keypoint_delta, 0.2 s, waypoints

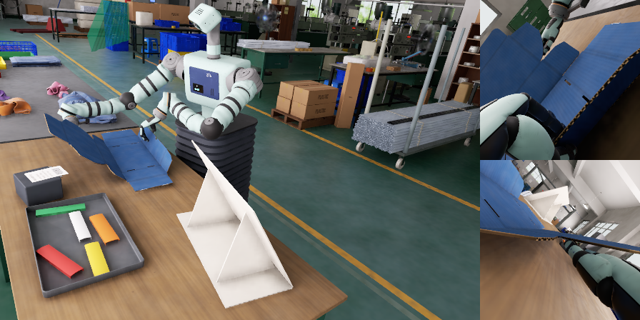R -651 648 1444, 22 90 -37, 48 -43 -77, 25, tips 47 87 62, 22 121 81, 4 129 85. L -365 603 1507, 2 100 1, 87 -2 49, 0, tips 13 -28 102, 16 -41 104, 3 -41 103. Base. Camera 1462, 4 40 91, 100 -10 0

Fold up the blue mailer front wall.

R500500500498501503502498496t501500500i500500500m500500500 L496509503503499503512500506t501489497i499513494m500504499 B500500500
